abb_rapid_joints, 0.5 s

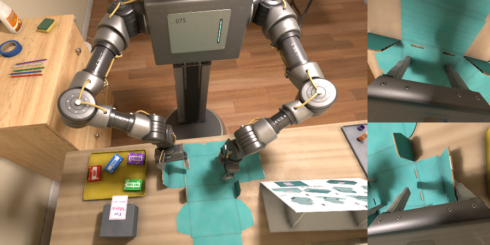R joints 87 24 -120 111 -48 -30 -9, 504 -134 878, 33 17 -93, 0 -98 -17, 100. L joints 81 14 -109 87 -60 -5 73, 512 73 856, 0 -16 -99, 100 1 0, 89. Torso joints 805. Base. Camera 793 -97 1775, -49 2 -87, 9 100 -3
T_ROB_R: MoveAbsJ [87.5,24.1,-119.8,110.7,-48.3,-30.0,-9.5], vmax, fine, tool0;
T_ROB_R: g_MoveTo 99.6;
T_ROB_L: MoveAbsJ [81.2,14.0,-108.6,87.2,-59.8,-4.7,72.6], vmax, fine, tool0;
T_ROB_L: g_MoveTo 89.5;
Set_torso [805.4];
Set_base [0.0,0.0,0.0];

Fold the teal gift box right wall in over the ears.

T_ROB_R: MoveAbsJ [86.1,17.9,-120.6,106.9,-53.2,-31.0,-4.5], vmax, fine, tool0;
T_ROB_L: MoveAbsJ [80.1,13.8,-108.9,86.2,-58.6,-5.3,72.0], vmax, fine, tool0;
T_ROB_L: g_MoveTo 89.6;
Set_base [-0.1,0.0,0.0];
